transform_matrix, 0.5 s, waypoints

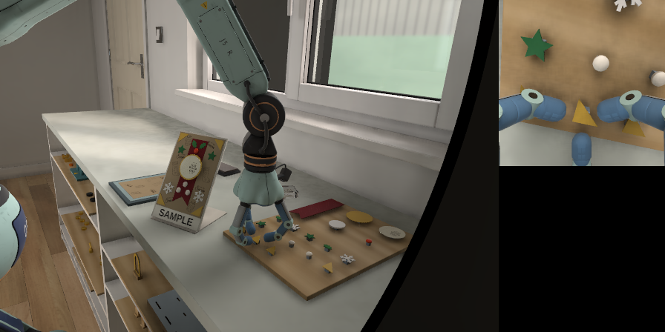R 436 -240 17, 0 0 -100, -23 -97 0, 31, tips 0 -24 132, 20 12 132, -20 11 133. Base. Camera 60 -740 373, 55 78 -31, 83 -56 4
matrix: 0.973 -0.231 -0.003 0.436 -0.231 -0.973 0.001 -0.240 -0.004 0.000 -1.000 0.017; gripper: 0.031; thumb: 0.000 -0.024 0.132; index: 0.020 0.012 0.132; middle: -0.020 0.011 0.133
base: 0.000 0.000 0.000

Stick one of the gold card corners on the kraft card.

matrix: 0.973 -0.231 -0.002 0.435 -0.231 -0.973 0.000 -0.240 -0.002 0.000 -1.000 0.017; gripper: 0.021; thumb: 0.000 -0.018 0.132; index: 0.016 0.009 0.132; middle: -0.016 0.009 0.133
